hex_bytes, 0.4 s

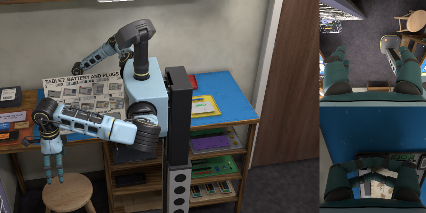R -485 1369 1934, -16 99 -4, -17 1 99, 0, tips 19 -5 106, 19 5 108, -19 5 107, -19 -5 108. L -337 939 961, 0 100 0, -16 0 99, 112, tips 19 66 131, 19 -66 131, -19 -66 131, -19 66 131. Base. Camera 2227, 0 59 81, 100 -1 0

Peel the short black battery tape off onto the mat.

7FE7FD8207FF8597FFFFF8008008008008008008008008008008008008007FC802800800800000800800800800800800800800800800800800800800800
